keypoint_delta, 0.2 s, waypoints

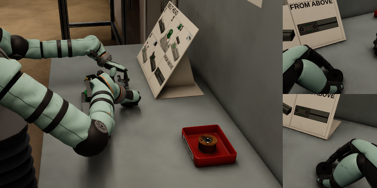R -44 649 1156, -11 80 59, 98 0 18, 13, tips 13 21 104, 13 57 105, 5 37 54. L -80 648 1288, 11 79 -61, -98 0 -18, 14, tips 13 -20 104, 13 -56 105, 5 -37 54. Base. Camera 664, 0 47 88, 100 0 0

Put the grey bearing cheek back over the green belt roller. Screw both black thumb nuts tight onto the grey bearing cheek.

R500450500513500502487500498t501516496i502485496m500501499 L500450500513500502487500498t502483495i502515495m500499499 B500500500
